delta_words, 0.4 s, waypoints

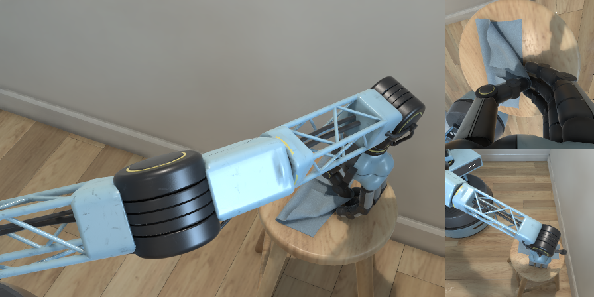R 219 1000 794, -17 98 12, 80 21 -57, 0, tips 0 6 164, 30 19 178, 0 21 179, -30 18 178. Camera 1480, -2 73 68, 100 3 0

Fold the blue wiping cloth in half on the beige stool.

R up 2t500513490i500500500m500486495r500500500
